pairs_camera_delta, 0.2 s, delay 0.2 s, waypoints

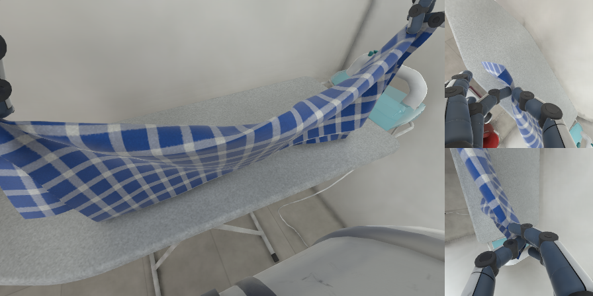R 302 -190 303, -20 20 96, -33 -93 13, 0, tips 0 1 143, 23 -6 144, 0 17 148, -23 21 145. L -188 -36 168, -19 20 96, 34 -90 26, 0, tips 0 -1 143, 23 -78 145, 0 -18 146, -23 -77 145. Camera 1262, 0 -66 -75

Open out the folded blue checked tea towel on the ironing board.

R: position x=+1 y=+0 z=+1 rotation rx=+0.1 ry=-0.6 rz=-0.4 thumb thumb_x=+0 thumb_y=+10 thumb_z=-6 index index_x=+0 index_y=+0 index_z=-1 middle middle_x=+0 middle_y=-13 middle_z=-4 ring ring_x=+0 ring_y=+0 ring_z=+0 | L: position x=+0 y=+0 z=-1 rotation rx=-0.1 ry=-0.1 rz=+0.4 thumb thumb_x=+0 thumb_y=-5 thumb_z=-2 index index_x=+0 index_y=+1 index_z=+0 middle middle_x=+0 middle_y=+9 middle_z=-3 ring ring_x=+0 ring_y=+0 ring_z=+0
